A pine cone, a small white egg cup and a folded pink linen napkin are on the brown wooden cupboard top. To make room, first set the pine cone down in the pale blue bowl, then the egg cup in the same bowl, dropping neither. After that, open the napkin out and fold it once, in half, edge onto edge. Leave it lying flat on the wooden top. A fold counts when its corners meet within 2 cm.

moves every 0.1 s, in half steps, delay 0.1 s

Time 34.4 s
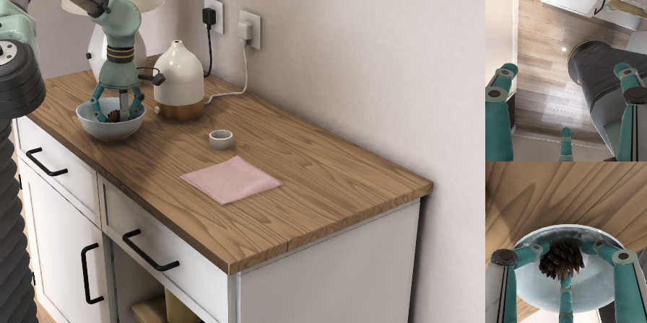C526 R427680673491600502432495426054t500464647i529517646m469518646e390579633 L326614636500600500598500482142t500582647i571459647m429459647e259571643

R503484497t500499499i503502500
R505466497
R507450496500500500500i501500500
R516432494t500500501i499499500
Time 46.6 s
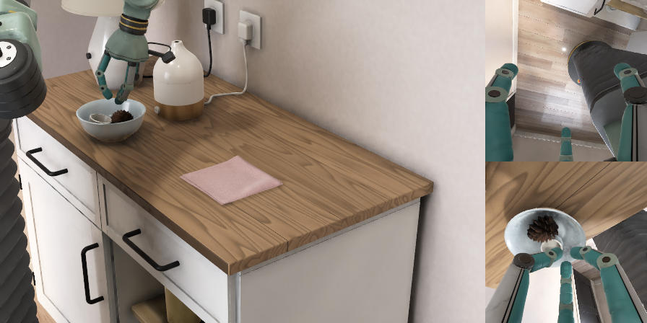C526 R429661664473596495444480419014t500486647i513508647m486508647e394572631 L326614636500600500598500482142t500582647i571459647m429459647e259571643

R553500448490542489500t500501500i498499500m502499500
R553500448491542487500t500503499i495497498m504498498
R553500448493544488500t500499501i500500501m500500501
R553500448493544488500
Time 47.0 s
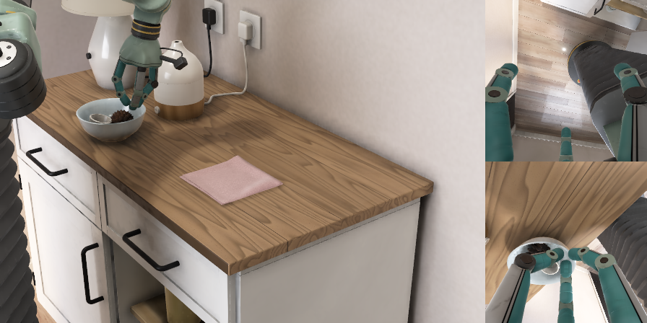C526 R440662654480598496422481441007t500488646i509505646m490506645e394573631 L326614636500600500598500481142t500582647i571459647m429459647e259571643

R550500449495544488500i502501501
R553500448495544488500
R553500448495544488500
R553500448494544490500e521510506
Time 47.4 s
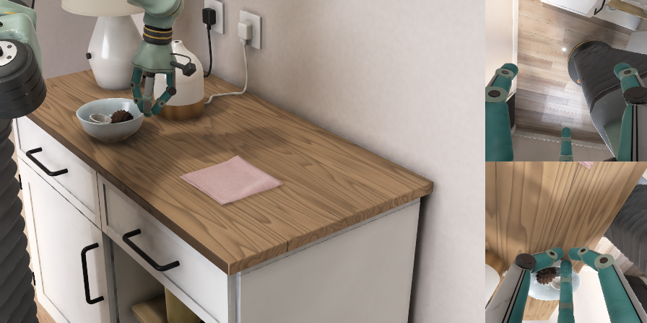C526 R450662645486599498407486465010t500487647i511506647m488507647e395575632 L326614636500600500598500481142t500582647i571459647m429459647e259571643

R550500449496542491500
R551500447497542489500
R553500448497544489500
R551500447497544489500
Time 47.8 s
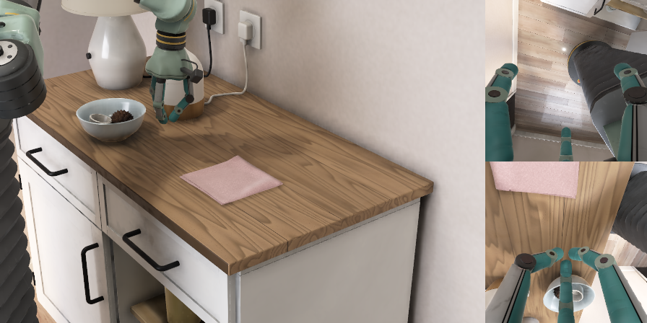C526 R459662636492600498401492491010t500487647i511506647m488507647e399576633 L326614636500600500598500481142t500582647i571459647m429459647e259571643

R550500449499544489500
R550502449501544490500
R550504449501544490500
R546508450500544492500
